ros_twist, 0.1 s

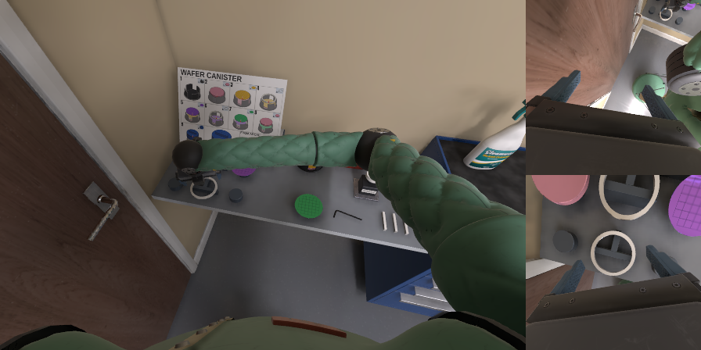R 639 201 933, 34 7 -94, 21 -98 0, 110. L -9 455 1542, 47 19 -86, 0 -98 -22, 110. Base. Head -2 52. Camera 136 -1 1593, 62 -2 -79, -3 -100 0

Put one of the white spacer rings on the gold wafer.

right_twist: {linear: {x: 0.005, y: 0.011, z: -0.039}, angular: {x: -0.08, y: 0.35, z: 0.00}}
right_gripper: {position: 0.110}
left_twist: {linear: {x: 0.000, y: 0.000, z: 0.000}, angular: {x: 0.00, y: 0.00, z: 0.00}}
left_gripper: {position: 0.110}
cmd_vel: {linear: {x: 0.000, y: 0.000}, angular: {z: 0.00}}
head: {pan: 0.00, tilt: 0.00}
